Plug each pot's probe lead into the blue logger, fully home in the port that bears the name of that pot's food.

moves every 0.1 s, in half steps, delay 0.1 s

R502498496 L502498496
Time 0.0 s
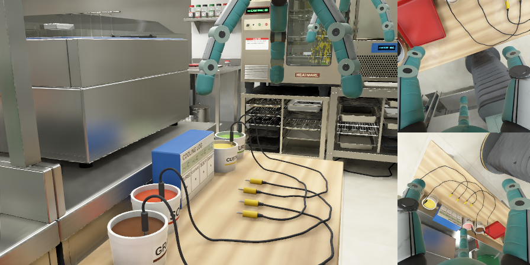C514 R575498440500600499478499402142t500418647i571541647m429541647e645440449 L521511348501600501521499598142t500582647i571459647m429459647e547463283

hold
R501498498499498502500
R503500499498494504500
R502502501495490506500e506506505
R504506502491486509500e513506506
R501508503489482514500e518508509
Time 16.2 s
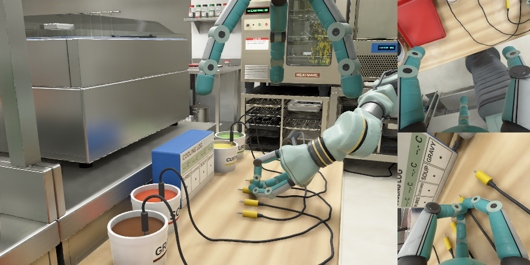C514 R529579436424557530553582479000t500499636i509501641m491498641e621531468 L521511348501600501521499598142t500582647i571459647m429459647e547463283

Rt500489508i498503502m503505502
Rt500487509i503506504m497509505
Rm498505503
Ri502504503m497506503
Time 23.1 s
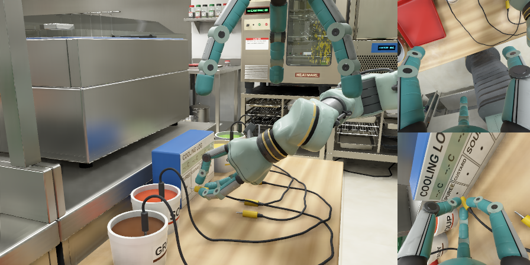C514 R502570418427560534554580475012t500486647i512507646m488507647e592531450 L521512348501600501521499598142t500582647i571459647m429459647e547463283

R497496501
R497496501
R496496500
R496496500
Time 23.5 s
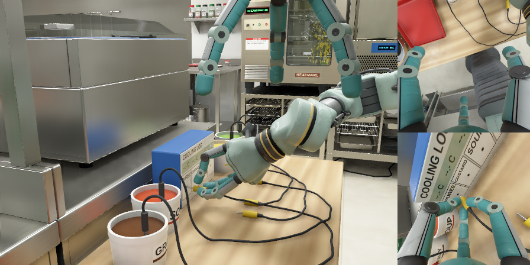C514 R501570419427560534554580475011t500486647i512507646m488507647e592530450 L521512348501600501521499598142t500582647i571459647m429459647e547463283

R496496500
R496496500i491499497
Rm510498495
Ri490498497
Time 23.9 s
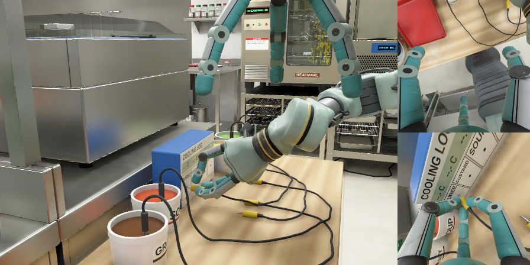C514 R500570419427560534554580475012t500486647i512507646m488507647e592530450 L521511348501600501521499598142t500582647i571459647m429459647e547463283

hold
hold
hold
R498498499
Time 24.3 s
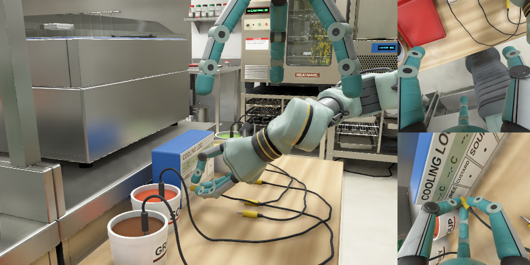C514 R500570419427560534554580475011t500486647i512507647m489507646e591530450 L521511348501600501521499598142t500582647i571459647m429459647e547463283

R496498500i489497495
R495496502m509499496
R492496503
R492496503i489497495
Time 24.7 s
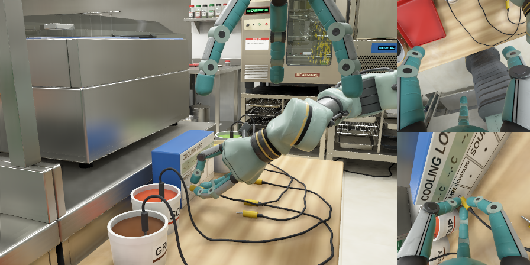C514 R500570419427560534554580475011t500486647i512507647m489507646e591530450 L521511348501600501521499598142t500582647i571459647m429459647e547463283

R492498503m509498497
R493498501
R492496503i489496495
R492496503
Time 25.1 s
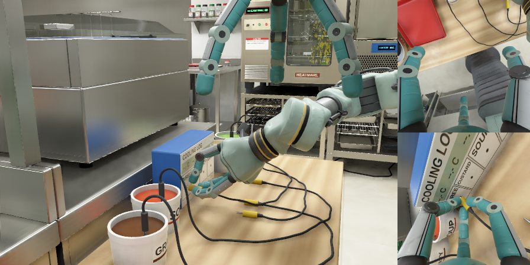C514 R499570420427560534554580475012t500486647i512508647m489507646e591530450 L521511348501600501521499598142t500582647i571459647m429459647e547463283

R491496505i489496494
R492498503
R492498503
Ri489495495
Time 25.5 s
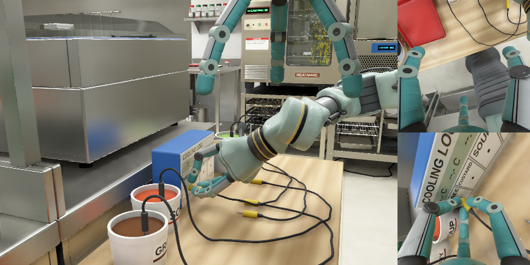C514 R498570420427560534554580475011t500486647i512508647m489507647e591530449 L521511348501600501521499598142t500582647i571459647m429459647e547463283

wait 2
R495496502
R493496501m508497496
R492496503
hold
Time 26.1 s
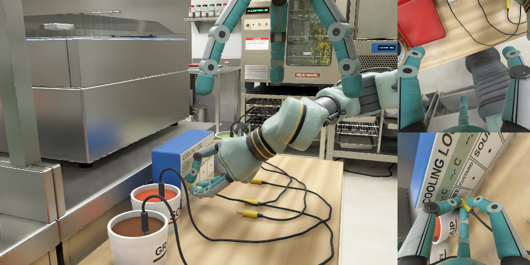C514 R498570420427560534555580475011t500486647i512507646m489507647e591530449 L521511348501600501521499598142t500582647i571459647m429459647e547463283

R492498503m508497497
Ri488496496
R495498502
Rm507498497
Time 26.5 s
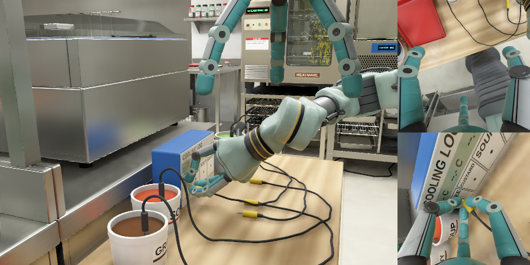C514 R497570420427560534554580475010t500487647i511505646m489506646e590530449 L521511348501600501521499598142t500582647i571459647m429459647e547463283

hold
Ri489498495 L501498498
hold
Ri489499495
R498498499i490499496m507499498
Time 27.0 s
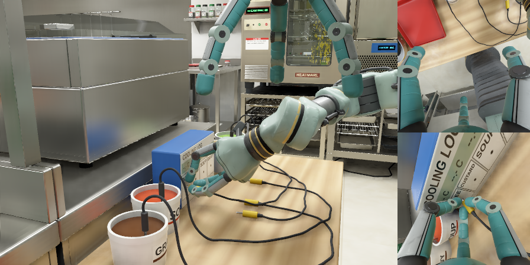C514 R497570421427560534554580475009t500487646i511505646m489506646e590530449 L521511348501600501521499598142t500582647i571459647m429459647e547463283

R501498498m506499498
R504498497t500493500i495503497m501502498
R506500496t500494500i496504497m500502498
R509500495t500494500i497504497m500503498
R512498495t500495501i498504498m500503499
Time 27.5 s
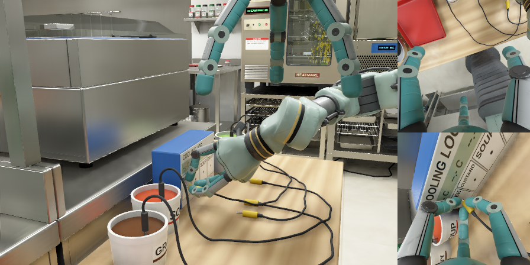C514 R497570421427559534554580475012t500485645i511506645m488507646e590530449 L521512348501600501521499598142t500582647i571459647m429459647e547463283

R512498493t500496502i499505499m499503500
R515498492
R516500490t500501500i500504500m499502500
R516500490i500503501m499501501
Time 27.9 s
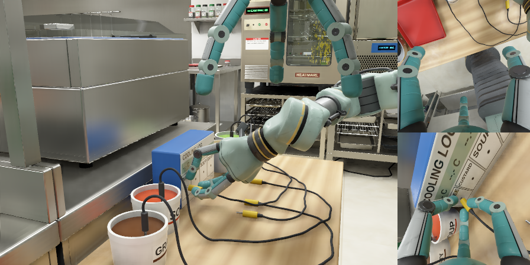C514 R499570420427559534554580475019t500480647i512509644m486509645e591530450 L521511348501600501521499598142t500582647i571459647m429459647e547463283

R515500492i501502501
R514500494i501501501m499499501
R512498495i503498501
Ri503498501
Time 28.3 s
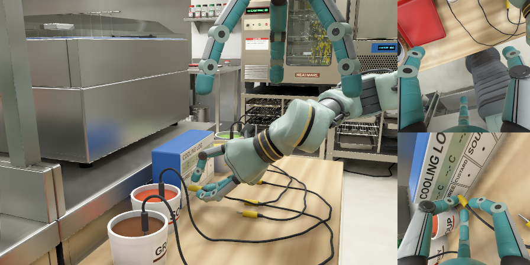C514 R501571419427559534554580475021t500481647i513512645m485510646e592531450 L521511348501600501521499598142t500582647i571459647m429459647e547463283

Ri502498501
hold
hold
R503498499501494503500t500502500i498499500m501499500
R504498500502488505500t500504499i495497498m505497498
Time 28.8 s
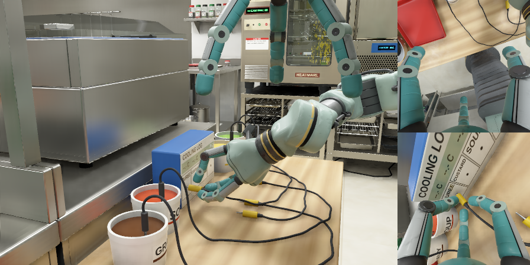C514 R502571419427560534554580475021t500481647i516509647m484509646e592531450 L521511348501600501521499598142t500582647i571459647m429459647e547463283

Rt500515493i482489490m518489490
Rt500504500i497498500m503498500
Rt500500502i505503503m495503503
Rt500502499i493498497m506498497
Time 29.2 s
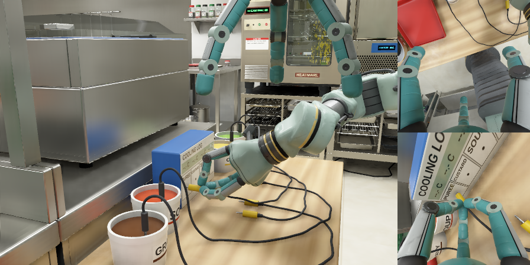C514 R502571419424558531554582478003t500491643i509504644m491504643e594531452 L521511348501600501521499598142t500582647i571459647m429459647e547463283

Rt500518489i476487483m524487483
Rt500527480i465480468m534480468
Rt500521485i469483471m531483472
Rt500517489i472485477m527486478
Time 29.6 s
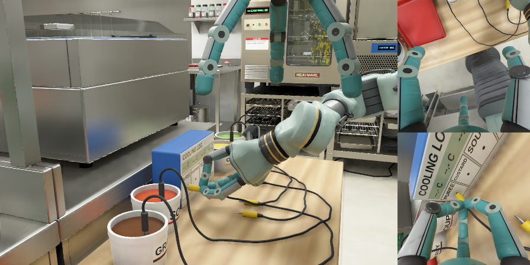C514 R502571419424558531554582479000t500494642i508503644m492503643e594531452 L521511348501600501521499598142t500582647i571459647m429459647e547463283

Rt500514491i476487481m524488481
Rt500493503i500502501m500502501
R498496499t500496503i498500500m503501500
R496496500t500497502i497500499
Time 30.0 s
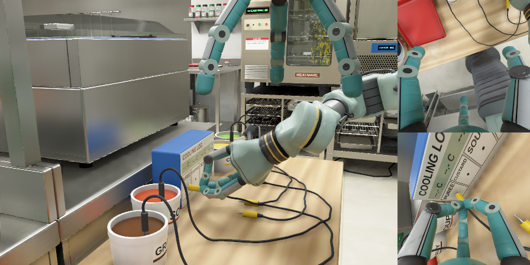C514 R502571419424558531554582479000t500494642i508503644m492503644e594531452 L521511348501600501521499598142t500582647i571459647m429459647e547463283

R495496502t500501500i495498498m505499498
R493496501t500503499i493497497m506497497
R492496503t500501500i495498498m504498498
R489496504m505498498
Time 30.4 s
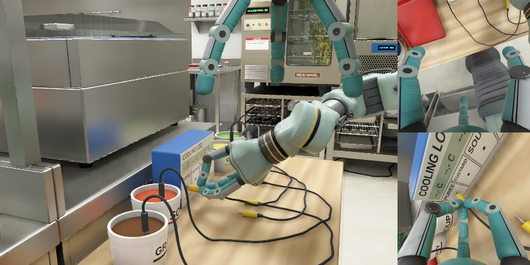C514 R502571419424558530554582479002t500492644i509504645m492504645e594531452 L521511348501600501521499598142t500582647i571459647m429459647e547463283

R489496504t500501500i493496497m506497498
R487496505t500501500i494496497m506497498
R487496505m505497498
R484496506t500496502i502500501m498501501
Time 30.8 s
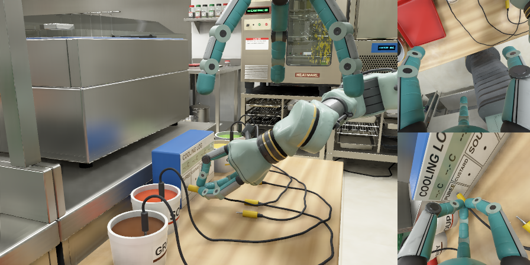C514 R502571419425558530554581478003t500492644i509506645m491505645e594531452 L522511348501600501521499598142t500582647i571459647m429459647e547463283

hold
Rt500496502m497500502
Ri502497502
Rm497498502
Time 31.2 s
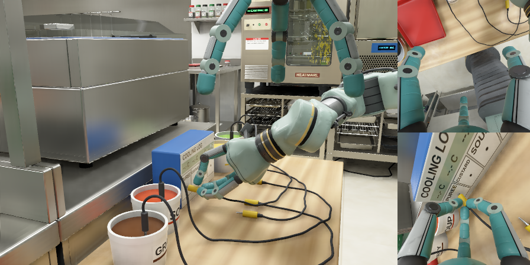C514 R501570419425558530554581478008t500489646i510509646m491508646e594530452 L522511348501600501521499598142t500582647i571459647m429459647e547463283

Ri502496502
Ri503495502m500499500
Ri503494502
Rm502499499
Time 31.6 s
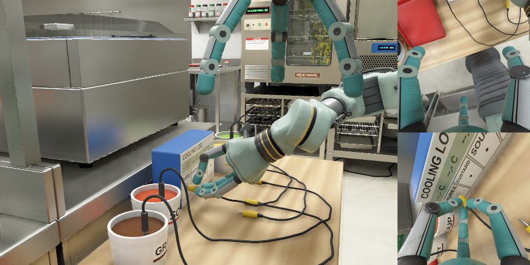C514 R501570419425558531554581478010t500488647i509509646m487506648e593530452 L522511348501600501521499598142t500582647i571459647m429459647e547463283

Ri504493502
R496500500m503500499
R500500500i504492501m503500499
R507502495
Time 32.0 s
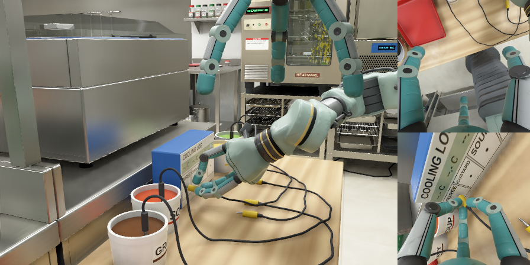C514 R500570420424558531554582478011t500488647i513505648m488505647e593530452 L521511348501600501521499598142t500582647i571459647m429459647e547463283

R516498494t500501500i494499499m503500499
R516496494t500502500i496499499m503500499
Ri494503498m504500499
Ri496501498
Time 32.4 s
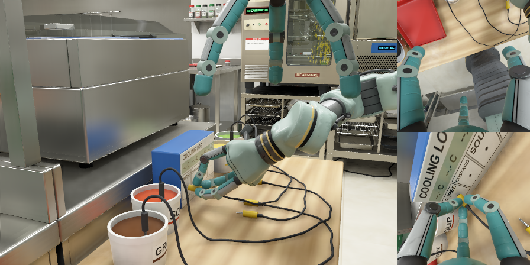C514 R501571419424558531553582479009t500489647i513501648m488505647e594531452 L521511348501600501521499598142t500582647i571459647m429459647e547463283

Ri496502498m505500499
Ri496503499
Ri495503499
Ri495504499
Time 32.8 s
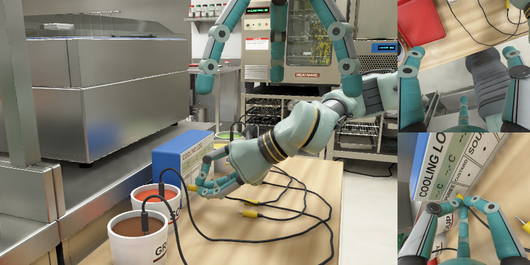C514 R502571419424558531553582479006t500490647i511502647m490505647e594531452 L521511348501600501521499598142t500582647i571459647m429459647e547463283

hold
Rm504499498
Ri496502499
hold
R498498499
R496500500m505499498
R494498499i496502499
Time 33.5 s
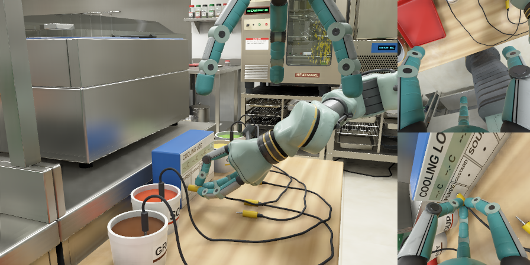C514 R502571419424558531554582479005t500490647i509505647m490506647e594531452 L521511348501600501521499598142t500582647i571459647m429459647e547463283

R493498501
R490498502
R488498505m505498497
R487498505
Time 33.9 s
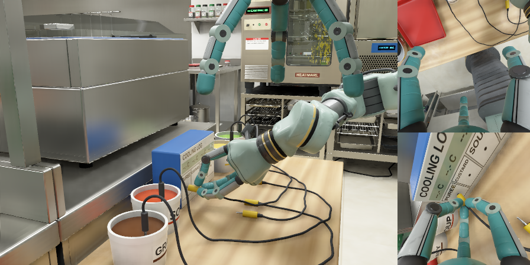C514 R501571419424558530554582479006t500490647i510506647m491507647e594531452 L522511348501600501521499598142t500582647i571459647m429459647e547463283

R484500506m504497497
R484500506i495499499m505496498
R483500507i495498499m505495498
R481500506
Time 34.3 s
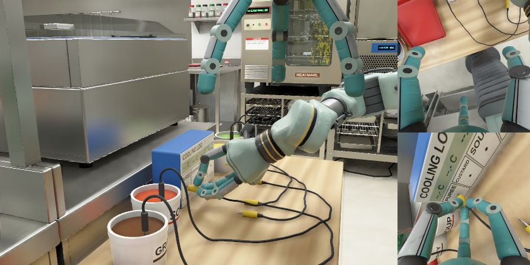C514 R501571419425558530554581478007t500490647i509508646m490508647e594531452 L522511348500600501521499598142t500582647i571459647m429459647e547463283

R480500508i495497499m505494498
Ri495496499m505493498
Ri495495499m506493497
Rm506492497
Ri494494498m506492497
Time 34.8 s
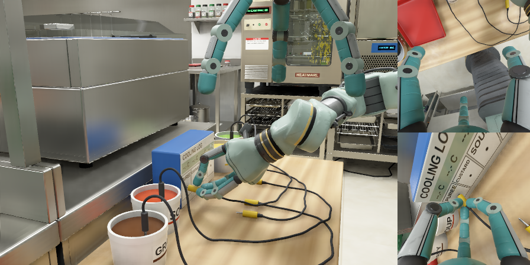C514 R501571419425559530555581478008t500490647i510508647m490508647e593530451 L522511348500600501521499598142t500582647i571459647m429459647e547463283

Rm506491497
Ri493494498
R482498509i493493498m506491497
R483498507
R482496509m506491497
R482496509i492493498
R482494509
R482494509i492492497m506491496
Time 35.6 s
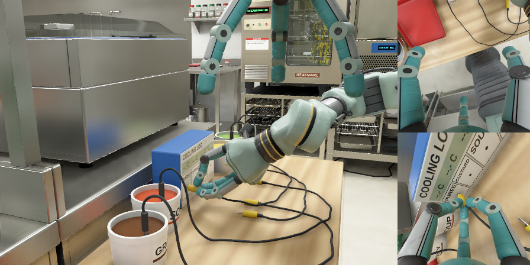C514 R501571419425559530555581478007t500490647i510507647m491506647e593530451 L522511348501600501521499598142t500582647i571459647m429459647e547463283

R482494509i492492497
R482494509
Ri492492496
hold
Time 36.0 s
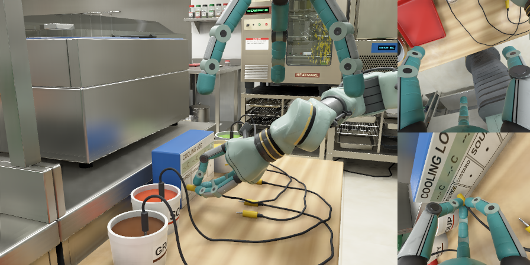C514 R500570420425559530555581478005t500490647i509505647m490504647e593530452 L521511348501600501521499598142t500582647i571459647m429459647e547463283

Ri492494496m507494496
hold
Rm507495496
hold
R489496504i492495495m507496496
R492496503
R495498502m508496496
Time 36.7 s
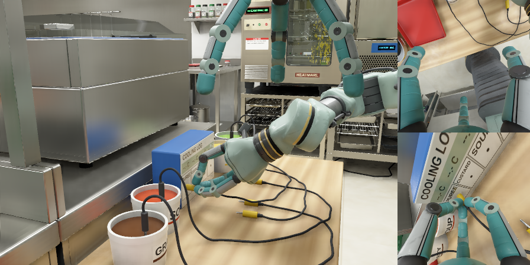C514 R500571420425559530554581478005t500490647i510504647m490503646e593530452 L522511348501600501521499598142t500582647i571459647m429459647e547463283

R500498500m508497497
R503498499i491496496
R503498499
R504498497i491497496m507499497
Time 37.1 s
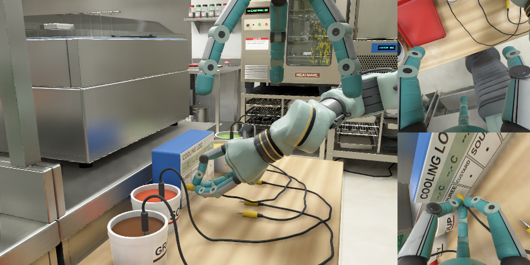C514 R500571419425558530554581478004t500490647i510504646m491503646e594531452 L521511348501600501521499598142t500582647i571459647m429459647e547463283

R505498498
Ri491498496m507500497
R504498497i491499496
Rm507501497
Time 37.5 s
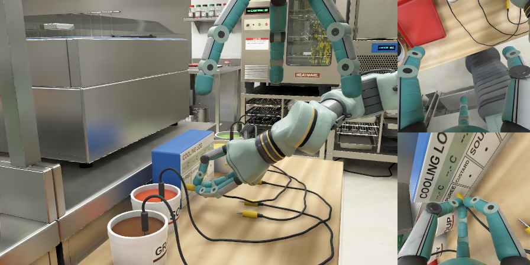C514 R501571419424558531553582479004t500489647i509503646m491502646e594531452 L521511348501600501521499598142t500582647i571459647m429459647e547463283

Rm507502498
Ri492500497
Ri492501497m507503498
Rt500497500i495503497m504505498
Rt500493500i500506497m499508498
Rt500493500i501506497m498508498
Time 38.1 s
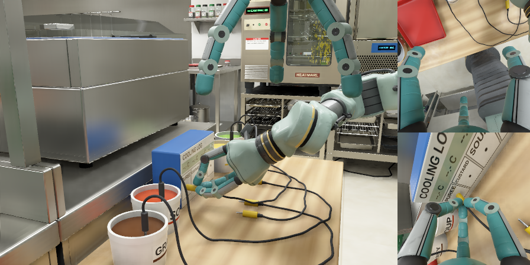C514 R501571419424557531553582479005t500488647i509504646m491504646e594531452 L521511348501600501521499598142t500582647i571459647m429459647e547463283

Ri503506499m497508499
R504496497i503505500m497505500
Ri504502501m496500501
Ri504499502m496497502
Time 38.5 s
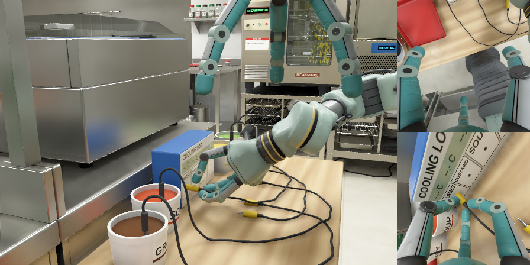C514 R501571419424558530554582479018t500482647i512511644m488513645e594531452 L521511348501600501521499598142t500582647i571459647m429459647e547463283

R504490497i503498502
R504484495
R507476495
R510472494
